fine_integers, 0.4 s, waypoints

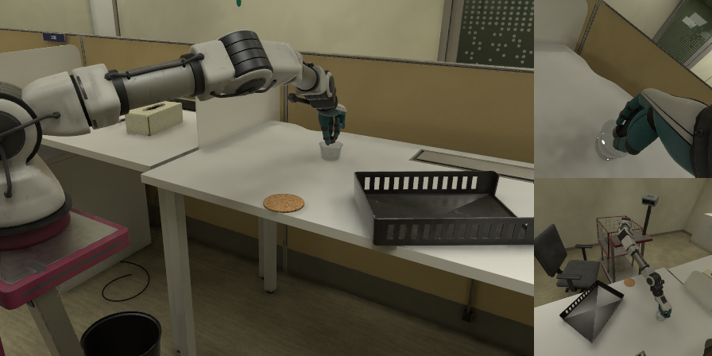R 1155 -246 66, 17 1 -99, 98 9 17, 22, tips 15 27 124, 24 64 126, 6 64 125, -10 43 56. Camera -111 -856 504, 77 51 -38, 55 -84 -1
115451,-24604,6619,20388,22246,1921,2214,1488,2692,12447,2405,6373,12564,586,6439,12538,-984,4286,5614

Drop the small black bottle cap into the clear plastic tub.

115439,-24630,6616,20388,22245,1915,3199,1485,2296,12428,2393,7018,12552,586,6939,12538,-984,4096,5915
